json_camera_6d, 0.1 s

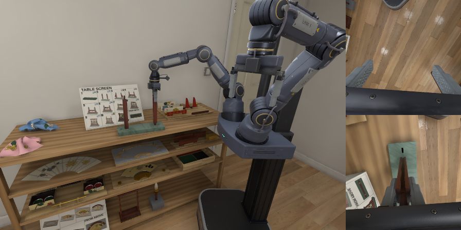R -123 -105 1170, -3 93 36, 36 34 -87, 19. L 233 -52 514, -3 93 36, 72 27 -64, 110. Base. Camera 544, 3 -93 -36
{"right": {"position": [-0.123, -0.105, 1.170], "rotation": [0.932, -0.102, 0.349, 0.362, 0.345, -0.866], "gripper": 0.019}, "left": {"position": [0.233, -0.052, 0.514], "rotation": [0.697, -0.239, 0.676, 0.716, 0.272, -0.643], "gripper": 0.110}, "base": [0.000, 0.000, 0.000]}

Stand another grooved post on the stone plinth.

{"right": {"position": [-0.122, -0.100, 1.172], "rotation": [0.932, -0.102, 0.349, 0.362, 0.346, -0.866], "gripper": 0.000}, "left": {"position": [0.233, -0.053, 0.514], "rotation": [0.697, -0.238, 0.676, 0.716, 0.271, -0.643], "gripper": 0.110}, "base": [0.000, 0.000, 0.000]}
